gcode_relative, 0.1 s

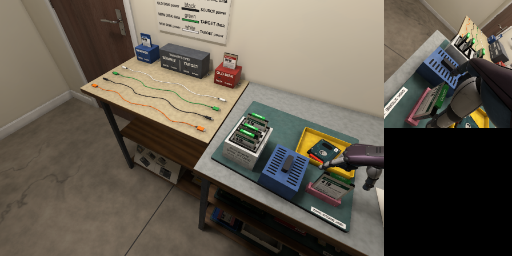R 461 -283 127, 0 0 -100, 34 94 0, 60, tips 12 -10 103, 13 89 104, 6 37 62, -9 33 55, -18 33 50. Base. Camera 128 18 550, 67 19 -72, 26 -96 0

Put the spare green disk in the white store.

G91 G1 X0.8 Y0.4 Z-4.1
